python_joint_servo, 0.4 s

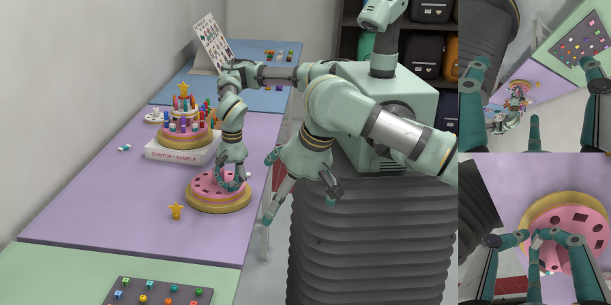R joints 84 37 -94 125 -131 106 -68, 386 -140 78, -2 -2 -100, 54 -84 1, 22, tips 0 -18 146, 17 8 146, -18 9 146. L joints 21 102 6 117 -85 107 51, 323 380 341, 17 -39 -91, 61 76 -22, 142, tips 0 82 147, 71 -41 147, -71 -41 147. Torso joints 329. Base. Camera 508 1228 831, -7 -90 -43, -100 8 1
right.servo_j([1.463, 0.645, -1.644, 2.176, -2.295, 1.851, -1.188])
right.gripper.move(0.022)
right.move_thumb(0.000, -0.018, 0.146)
right.move_index(0.017, 0.008, 0.146)
right.move_middle(-0.018, 0.009, 0.146)
left.servo_j([0.369, 1.783, 0.101, 2.040, -1.488, 1.859, 0.886])
left.gripper.move(0.142)
left.move_thumb(0.000, 0.082, 0.147)
left.move_index(0.071, -0.041, 0.147)
left.move_middle(-0.071, -0.041, 0.147)
torso.move(0.329)
base.move(0.000, 0.000, 0.000)

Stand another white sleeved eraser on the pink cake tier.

right.servo_j([1.458, 0.644, -1.648, 2.175, -2.301, 1.846, -1.186])
right.move_thumb(0.000, -0.020, 0.146)
right.move_index(0.015, 0.009, 0.145)
right.move_middle(-0.017, 0.010, 0.146)
